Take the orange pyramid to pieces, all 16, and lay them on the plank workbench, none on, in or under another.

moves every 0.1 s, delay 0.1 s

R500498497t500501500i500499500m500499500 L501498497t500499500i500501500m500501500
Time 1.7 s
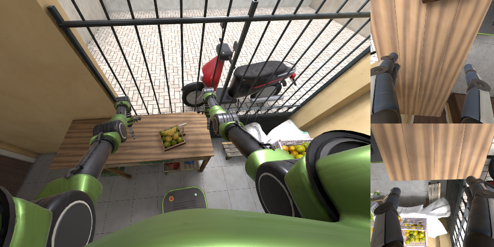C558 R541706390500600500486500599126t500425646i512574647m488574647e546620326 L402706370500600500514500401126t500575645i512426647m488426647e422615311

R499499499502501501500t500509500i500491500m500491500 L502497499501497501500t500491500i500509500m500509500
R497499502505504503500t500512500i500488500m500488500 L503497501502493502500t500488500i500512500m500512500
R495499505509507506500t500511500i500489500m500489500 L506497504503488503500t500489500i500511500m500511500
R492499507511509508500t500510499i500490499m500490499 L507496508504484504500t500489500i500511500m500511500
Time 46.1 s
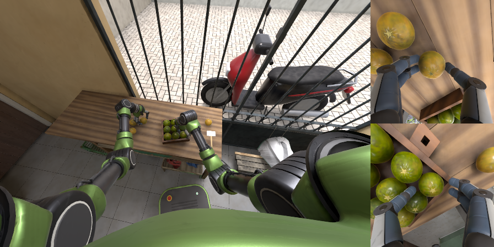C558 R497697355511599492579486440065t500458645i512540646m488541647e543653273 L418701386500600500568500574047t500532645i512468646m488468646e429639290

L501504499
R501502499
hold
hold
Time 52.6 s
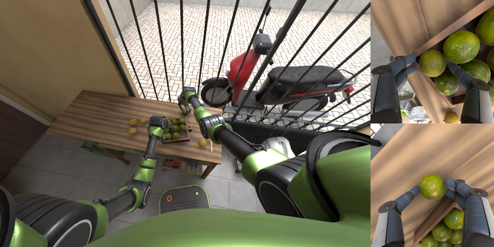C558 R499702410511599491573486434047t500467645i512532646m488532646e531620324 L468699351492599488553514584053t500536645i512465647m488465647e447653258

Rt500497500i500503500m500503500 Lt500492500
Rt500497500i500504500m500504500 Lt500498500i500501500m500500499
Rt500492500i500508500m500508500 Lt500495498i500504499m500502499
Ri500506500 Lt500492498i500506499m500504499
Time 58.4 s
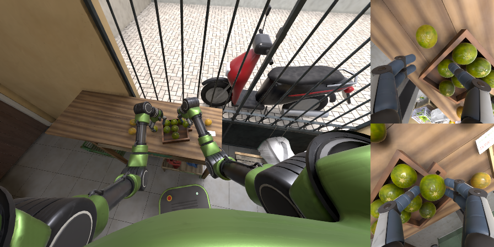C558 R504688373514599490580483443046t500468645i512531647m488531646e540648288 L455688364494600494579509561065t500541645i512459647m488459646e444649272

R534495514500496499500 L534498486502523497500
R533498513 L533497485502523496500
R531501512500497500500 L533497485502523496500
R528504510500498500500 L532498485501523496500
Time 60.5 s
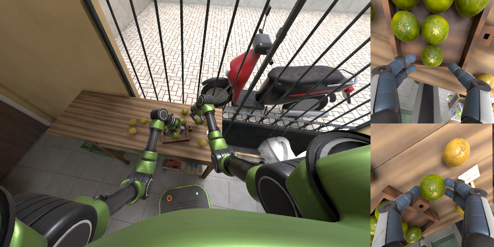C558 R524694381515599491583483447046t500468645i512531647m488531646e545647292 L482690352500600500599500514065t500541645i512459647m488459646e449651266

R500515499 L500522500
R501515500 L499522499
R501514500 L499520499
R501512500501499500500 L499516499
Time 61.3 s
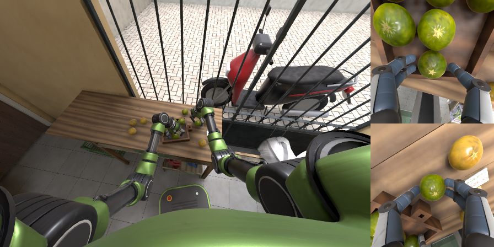C558 R524701381515599491583483448046t500468645i512531647m488531646e546648291 L482701352500600500599500514065t500541645i512459647m488459646e449652265

hold
hold
Rt500504499i500496499m500497499 Lt500492500i500508500m500508500
Rt500499500i500499500m500499500 Lt500488500i500512500m500512500
Rt500498500i500502500m500502500 Lt500488500i500512500m500512500
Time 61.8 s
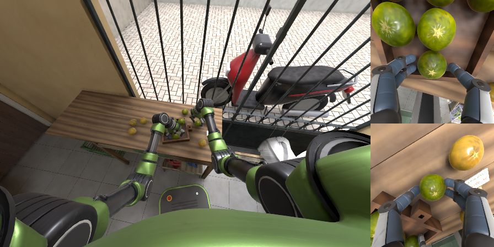C558 R524701381515599491584483448047t500467645i512531647m488531646e546648291 L482701352500600500599500514058t500538645i512463647m488463646e449652265

Rt500498500i500503500m500503500 Lt500490500i500511500m500511500
Rt500497500i500504500m500504500 Lt500498500i500501499m500499500
Rt500493500i500508500m500508500 Lt500495498i500503498m500502499
Lt500492498i500505498m500504499
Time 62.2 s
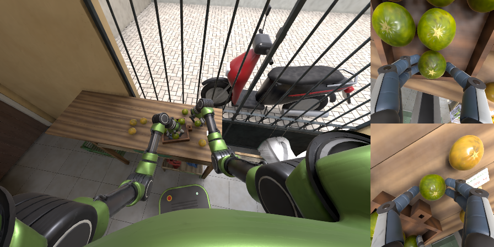C558 R524701381515599491584483448053t500464645i512535647m488535646e546648291 L482701352500600500599500514048t500533646i512467647m488468647e449652265

Lt500493498m500505499
Ri500502500 Lt500492499i500509499m500507499
hold
R500494498 L499493500
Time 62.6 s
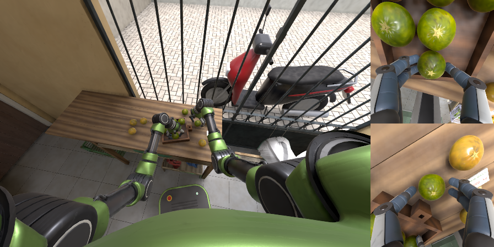C558 R524701381515599491584483448064t500459645i512540647m488540646e546648291 L482701352500600500599500514046t500532645i512468646m488468647e449652265

R499485498 L499484500500499500500t500492498
R492477496501501501500 L495476500500497500500
R480473492502502503500 L488473498500492500500
R467474487503502505500 L478476497500486500500
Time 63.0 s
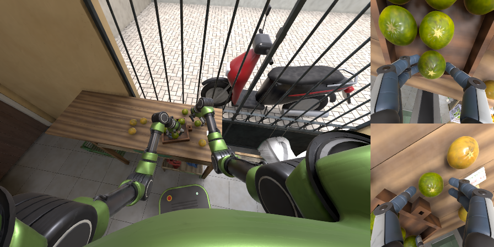C558 R523697381514599492583484447065t500459645i512540647m488540646e545648291 L481696352500600500599500515046t500531645i512468647m488469647e448652265

R456477484504503507500 L469483495500481500500
R449480483505503508500 L463489494500478500500
R447481482506503509500 L461493493500477500500
R447483482506503509500 L460494494500476501500
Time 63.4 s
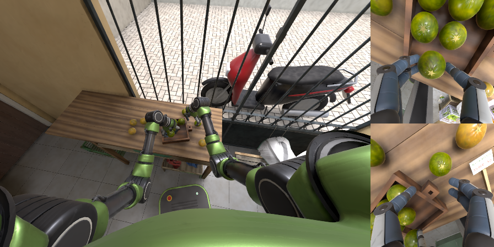C558 R507689376506600497582494444065t500459645i512540647m488540646e543650286 L471690351500600500592500538046t500531645i512468647m488469647e446653260

R447485482506503509500 L461495495500476501500
R449490483505503508500 L461496496500476501500
R453498483504502506500 L460497496500476500500
R460504486503502505500 L460502496500478500500
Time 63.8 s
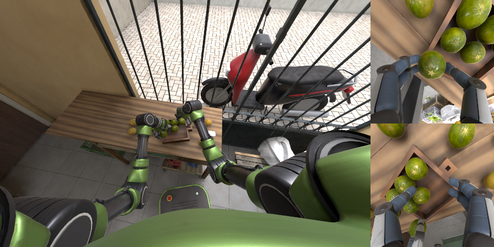C558 R490686371497600503581504441065t500459645i512540647m488540646e540651282 L458689350500600499579501561046t500531645i512468647m488469647e443654256

R468509489 L462509495501482500500
R477511491 L467515495500487501500
R484511493 L474518496
R490509495 L483515497
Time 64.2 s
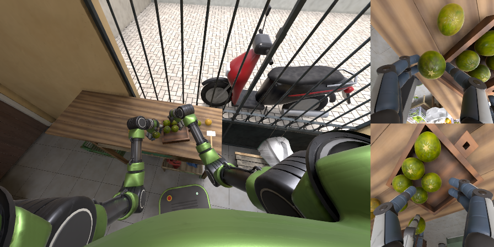C558 R481689368495600504580507440065t500459645i512540647m488540646e539651280 L447693349500600499567500574046t500531645i512468647m488469647e442655252

L491510498
hold
hold
L500499499
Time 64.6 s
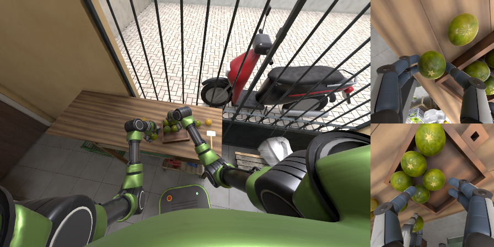C558 R480690367494600504580507440065t500459645i512540647m488540646e538651280 L444696349499600499567501574046t500531645i512468647m488469647e442655251

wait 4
R501499500
hold
hold
R501507501499500499500 L500505499
R501515502498501497500 L500511499501500500500
R501520502 L501516498
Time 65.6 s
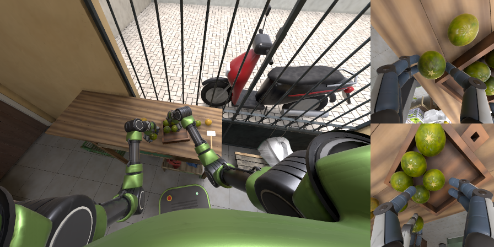C558 R480692368495600504580506440065t500459645i512540647m488540646e538651280 L444697349499600500567501574046t500531645i512468647m488469647e442655251

R500520501 L501517498
R500518499 L500515498
R500515498 L500513498
R501510498
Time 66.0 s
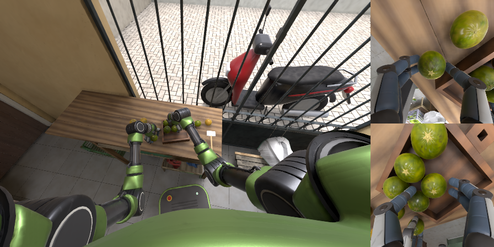C558 R480698368497600502580504439065t500459645i512540647m488540646e538651280 L444702348500600500567500574046t500531645i512468647m488469647e442655250

L500504499
hold
hold
hold
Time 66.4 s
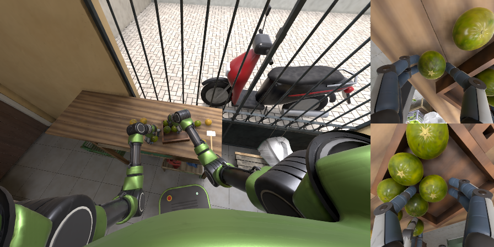C558 R480700368497600503580504439065t500459645i512540647m488540646e538651280 L444704348500600500567500574046t500531645i512468647m488469647e442655249

Rt500504500i500496500m500496500 Lt500494499i500506499m500505499
Rt500512500i500488500m500488500 Lt500498500i500502500m500502500
Rt500512500i500488500 Lt500501500i500499500m500499500
Rt500512500i500488500m500488500 Lt500502500i500498500m500498500
Rt500501500i500499500m500500499 Lt500503500i500497500m500496500
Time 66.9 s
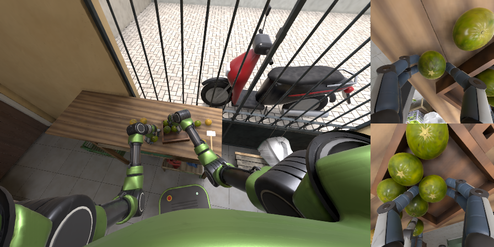C558 R480700368497600503580504439048t500467646i512532647m488532647e538651280 L444704348499600500567500574049t500533645i512466647m488467647e442655249

Rt500504499i500498499m500498500 Lt500504500i500496500m500496500
Rt500508498i500495498m500495499 Lt500508500i500493500m500493500
Rt500508498 Li500495500
Rt500509498i500492499m500492499 Lt500504500
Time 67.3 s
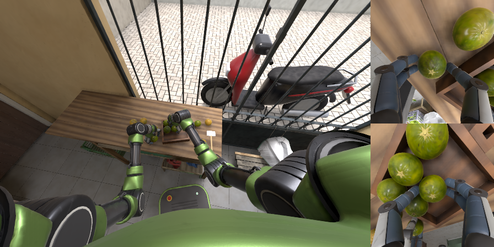C558 R480700368497600503580504439048t500468645i512533647m488533647e538651280 L444704348499600500567500574062t500540645i512461647m488461647e442655249

Ri500492499
R500498499 L500498499
R500490500 L501489499
R502480500 L502478500
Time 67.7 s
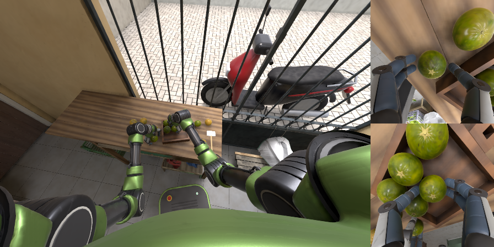C558 R480699368497600503580504440047t500468645i512532647m488532647e538651280 L444702348499600500567500574064t500541645i512460647m488460647e442655249

R513473498500499500500 L507467504498503502500
R528471496500498500500 L513462509496506504500
R545478492500497500500 L522466517494511508500
R557485489500496500500 L528472523492514510500
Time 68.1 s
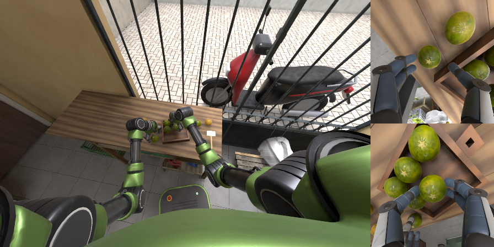C558 R489691367497600503581504441047t500468645i512532647m488532647e541652279 L448692352494600496572507569064t500541645i512460647m488460647e443654256

R564490489499496500500 L533478526491516512500
R567493489499496500500 L534480526491517512500
R567496490500496500500 L534485525491516511500
R565501490500497499500 L532490524492514510500
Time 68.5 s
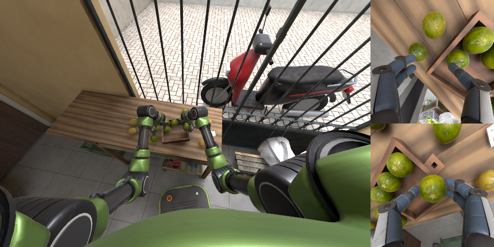C558 R510689363496600502583505445047t500468645i512532647m488532647e547654272 L458686360480597488581523553064t500541645i512460647m488460647e446649271

R557507490500497499500 L528499521494511508500
R547513491 L523507517496508505500
R535515492 L517513512498505503500
R524515494 L511514508
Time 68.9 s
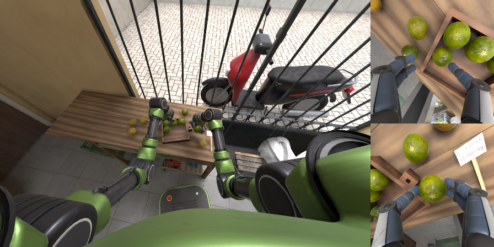C558 R524692361496600502584504447047t500468645i512532647m488532647e551655266 L465687365473595486584531545064t500541645i512460647m488460647e450645281

R514511496 L506510504
hold
hold
hold
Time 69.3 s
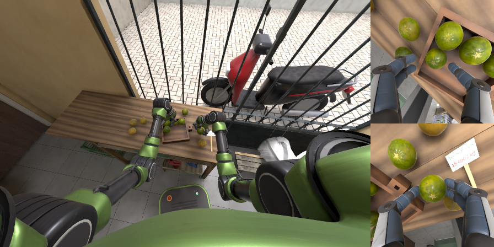C558 R527695360497600502585504447047t500468645i512532647m488532647e551655265 L466690366472595486584531544064t500541645i512460647m488460647e451644282

R500499499
hold
R500502499 L500504498
R500508499 L500511497
R500514499 L500518497
R500516499 L500521497
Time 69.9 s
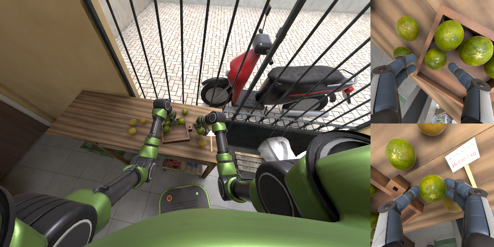C558 R528697360497600502584504447047t500468645i512532647m488532647e551655264 L466693366472595486584531544064t500541645i512460647m488460647e451644282

R499515499 L500520497
R499514499 L501518497
R499510499 L501514497
hold
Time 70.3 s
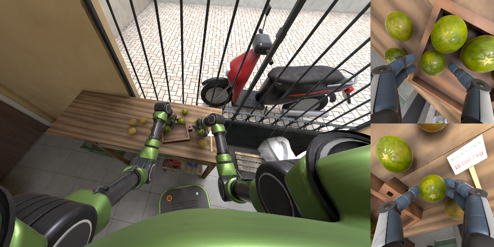C558 R527702360497600502585504447047t500468645i512532647m488532647e551655264 L467699365472595486584531544064t500541645i512460647m488460647e451645281

hold
hold
hold
Rt500506499i500495499m500494499 Lt500496500i500504500m500504500
Rt500502500i500498500m500498500 Lt500488500i500512500m500512500
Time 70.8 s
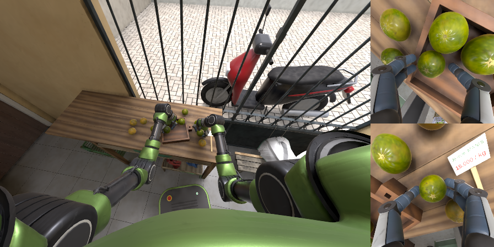C558 R527703360497600502584504447047t500468645i512532647m488532647e552655264 L467700365472595486584531544060t500539645i512462647m488462647e451645280

Rt500499500i500501500m500501500 Lt500488500i500512500m500512500
Rt500498500i500502500m500502500 Lt500488500i500512500m500512500
Rt500497500i500503500m500503500 Lt500500499i500501499m500500499
Rt500496500i500504500m500504500 Lt500496499i500503499m500501499
Rt500493500i500507500m500507500 Lt500493498i500506498m500504498
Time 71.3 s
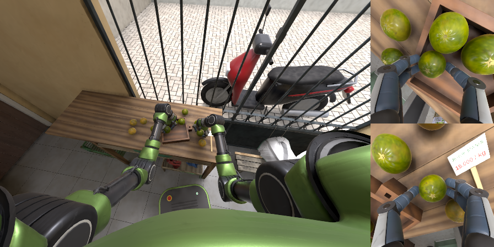C558 R527703360497600502584504447052t500465645i512535647m488534647e552655264 L467700365472595486584531544048t500533645i512467647m488468647e451645280

hold
Lt500491498i500508498m500507499
hold
R500498499 L500498499
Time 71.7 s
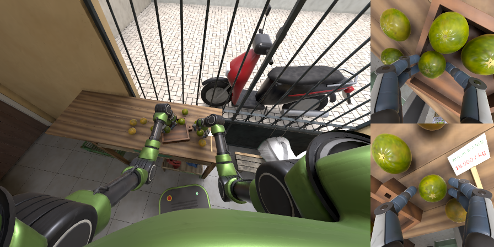C558 R527703360497600502584504447064t500459645i512541647m488541647e552655264 L467700365472595486584531544046t500532645i512468646m488469646e451645280

R500489499 L500491500m500506499
R498477499 L498482500
R492465502501502501500 L492474500500499500500
R482460507502504503500 L484470500500496500500
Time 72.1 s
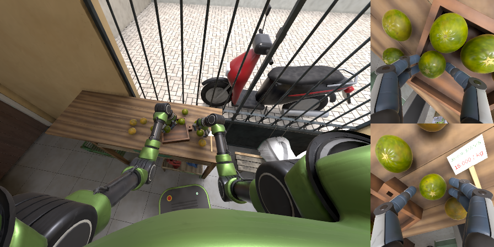C558 R527699360497600502584504447065t500459645i512541647m488541647e551655264 L466697365472595486584531544046t500532645i512468646m488469646e451645281

R467467514504508505500 L469473500500492500500
R453479519506511507500 L455478500500488500500
R444490522507514508500 L444483499499486500500
R440495524508515509500 L439484499499485500500
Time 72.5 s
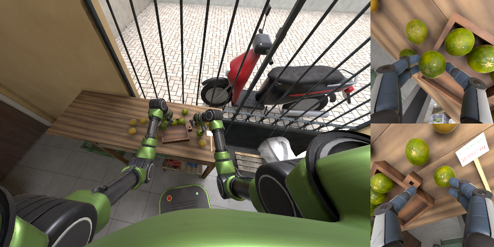C558 R514689366491599508578512438065t500459645i512541647m488541647e549655268 L454689366474595483579531553046t500532645i512468646m488469646e447645281

R439497525509515509500 L439486500500485500500
R439499525509514509500 L440489501500485500500
R442500524508513508500 L444499500500487500500
R447501522507511507500 L449508500500489501500
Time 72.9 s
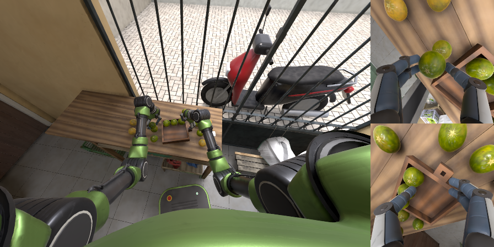C558 R495689375484597519565524428065t500459645i512541647m488541647e546654272 L435685366478595479569531565046t500532645i512468646m488469646e441645282

R455501518505508505500 L459517499500493501500
R463502514504505504500 L469521499500495501500
R472501510 L478522499
R479501507 L486519500
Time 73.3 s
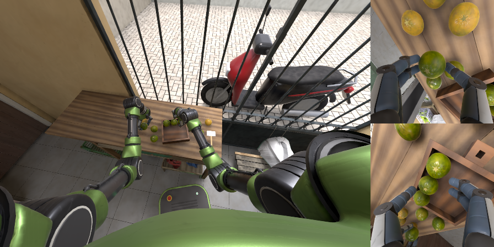C558 R482689380482595524559530425065t500459645i512541647m488541647e541652276 L424692366479595477564531570046t500532645i512468646m488469646e437645282

R487500504 L492512500
hold
L499501499
hold
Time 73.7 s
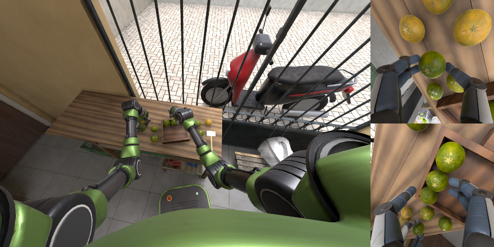C558 R479690381481595525558531425065t500459645i512541647m488541647e540652278 L422695366479595477564531570046t500532645i512468646m488469646e436644282

hold
R500507499499500500500 L500505499
R500515500499500499500 L500512499
R500521500498500499500 L500516499
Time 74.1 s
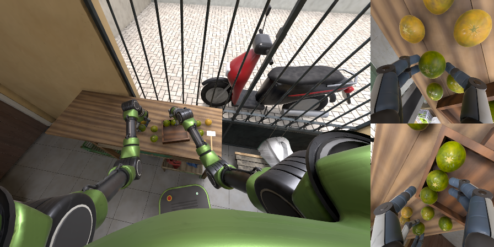C558 R479691381481595524558531425065t500459645i512541647m488541647e539652279 L421696366479595477564531570046t500532645i512468646m488469646e436645281

R501522500 L500516499
R501520499499500499500 L500514500
R501516498499500499500 L500512499
R500510498 L501508499
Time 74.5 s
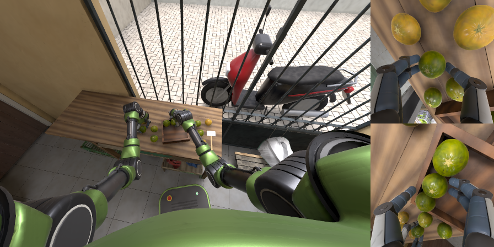C558 R479698382482596523559529424065t500459645i512541647m488541647e539651279 L421701366479595477564531570046t500532645i512468646m488469646e436645281

L501504499
hold
hold
hold
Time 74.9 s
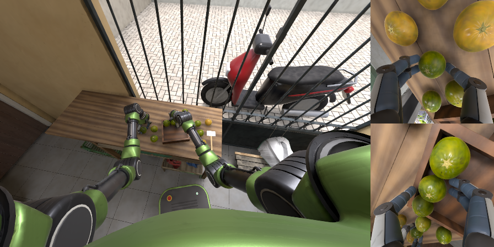C558 R478700381483596522559528424065t500459645i512541647m488541647e539651279 L421703366479595477564531570046t500532645i512468646m488469646e436645281

Rt500504500i500496500m500496500 Lt500494499i500506499m500504499
Rt500512500i500488500m500488500 Lt500498500i500502500m500501500
Rt500512500m500488500 Lt500501500i500499500m500499500
Rt500512500i500488500m500488500 Lt500502500i500498500m500498500
Rt500501499i500499499m500500499 Lt500503500i500497500m500497500
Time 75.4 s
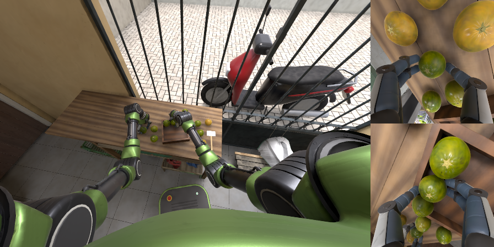C558 R478700381483596522559528424048t500467646i512532647m488532647e539651279 L421703366479595477564531570049t500534645i512467647m488468646e436645281

Rt500504499i500498499m500498499 Lt500504500i500496500m500496500
Rt500508497i500495498m500496498 Lt500507500i500494500m500493500
Rt500508498m500495499
Rt500509499i500492499m500493499 Li500496500m500495500
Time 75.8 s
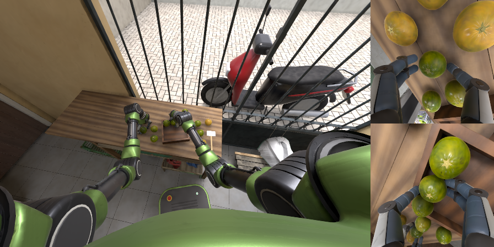C558 R479700381483596522559528424047t500468645i512533646m488532646e539651279 L421703366479595477564531570062t500540645i512461647m488461646e436645281

Rt500508499 L500499499
R500497499 L500497499
R500490499 L501488499
R501480499 L503478500500501500500
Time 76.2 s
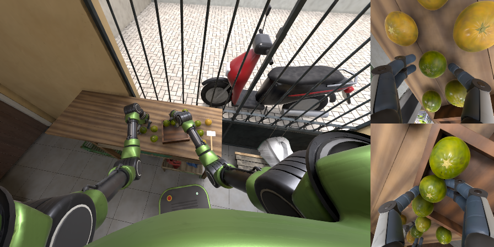C558 R478699381483596522559528424046t500468645i512532647m488532646e539651279 L421701366479595477564531570064t500541645i512460647m488460646e436645281

R502468500 L512469503500504500500
R507459502500498500500 L523464506500507500500
R519458508500495500500 L537466511500510500500
R533464514500491500500 L548470514500512500500
